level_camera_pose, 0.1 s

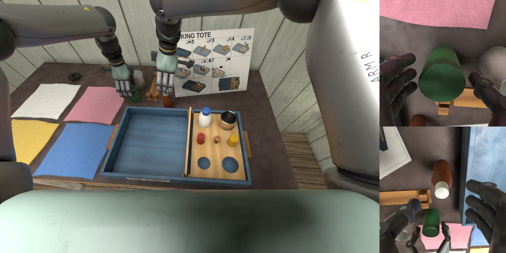R -99 398 464, -17 99 1, -5 0 -100, 63, tips 0 -41 145, 23 40 146, 0 40 146, -23 40 146. L -306 491 530, 0 100 0, 6 0 100, 73, tips 0 46 145, 23 -45 147, 0 -45 147, -23 -45 147. Base. Head 0 58. Camera 1366, 0 85 53, 100 0 0
R475599366483599501495500400063t500500500i500500500m500500500r500500500 L423623383500600500506500600073t500500500i500500500m500500500r500500500 B500500500 E500500

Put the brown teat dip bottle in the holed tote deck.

R475601366483599501495500400063 L423623383500600500506500600074
